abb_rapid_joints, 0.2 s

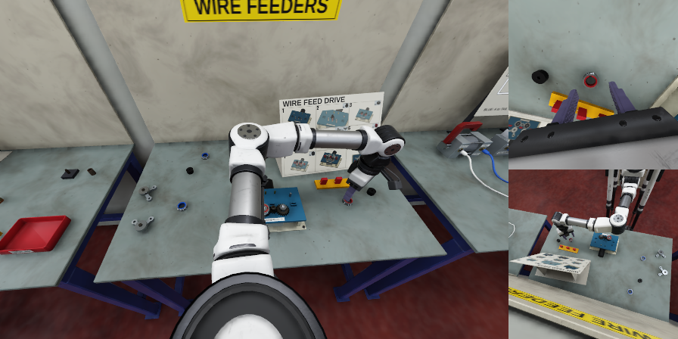R joints -3 93 93 95 87 87 52, 624 -373 63, 0 1 -100, -59 81 1, 57. Torso joints 608. Base. Head -4 47. Camera 250 -6 600, 68 -5 -73, -7 -100 0
MoveAbsJ [-3.1,93.4,93.4,95.3,87.0,87.1,51.8], vmax, fine, tool0;
g_MoveTo 57.0;
Set_torso [608.3];
Set_base [0.0,0.0,0.0];
Set_head [-3.9,46.7];

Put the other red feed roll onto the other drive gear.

MoveAbsJ [-2.5,92.6,94.1,94.4,87.9,86.1,53.1], vmax, fine, tool0;
